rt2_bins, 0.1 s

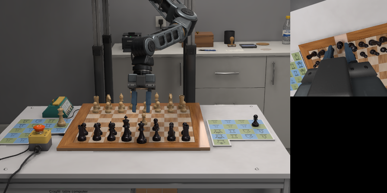R 1019 30 138, 38 -3 -93, -6 -100 1, 38. Camera 2553 119 625, -96 -5 -28, -4 100 -2

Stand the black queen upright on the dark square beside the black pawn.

0 128 128 125 128 128 128 152
